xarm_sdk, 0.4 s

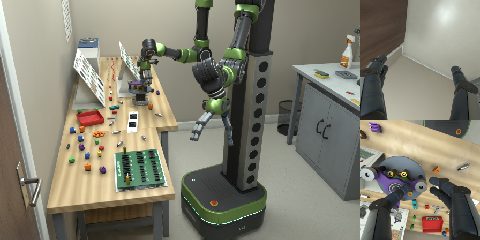R 421 -272 950, 0 0 -100, -9 100 0, 38, tips 0 -28 146, 12 27 147, -12 27 147. L 532 686 1068, 33 34 -88, -94 6 -33, 126, tips 0 75 145, 12 -74 147, -12 -74 147. Base. Camera 1104 1593 1654, -40 -81 -43, -90 44 1
right.set_servo_cartesian([421.1, -272.0, 949.8, -179.8, 0.1, -174.7])
right.set_gripper_position(257)
right.move_thumb(0.0, -28.2, 145.7)
right.move_index(11.5, 27.0, 147.0)
right.move_middle(-11.5, 27.0, 146.9)
left.set_servo_cartesian([531.9, 686.2, 1068.5, -159.2, 20.1, -86.4])
left.set_gripper_position(850)
left.move_thumb(0.0, 75.2, 145.4)
left.move_index(11.5, -74.1, 146.5)
left.move_middle(-11.5, -74.1, 146.5)
base.move(0.0, 0.0, 0.0)

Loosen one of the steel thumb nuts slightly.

right.set_servo_cartesian([421.3, -272.0, 949.9, -179.8, 0.0, -174.8])
right.set_gripper_position(175)
right.move_thumb(0.0, -21.7, 145.8)
right.move_index(11.5, 20.5, 147.0)
right.move_middle(-11.5, 20.6, 147.0)
left.set_servo_cartesian([531.7, 686.1, 1068.6, -159.2, 20.2, -86.3])
